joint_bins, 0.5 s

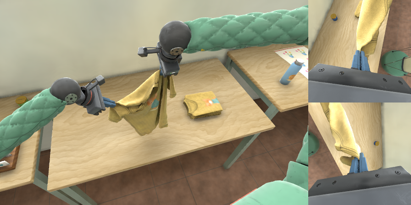R joints 133 38 -104 121 -80 81 -10, 643 -65 1276, 43 0 -90, 90 1 43, 3. L joints 85 61 -67 127 100 -67 -23, 644 151 1149, 23 -59 -77, -97 -8 -23, 2. Torso joints 634. Base. Camera 139 112 1725, 62 -18 -77, -28 -96 0

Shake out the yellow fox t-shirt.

129 128 129 127 130 129 127 0 91 128 136 123 156 178 99 11 128 128 128 128
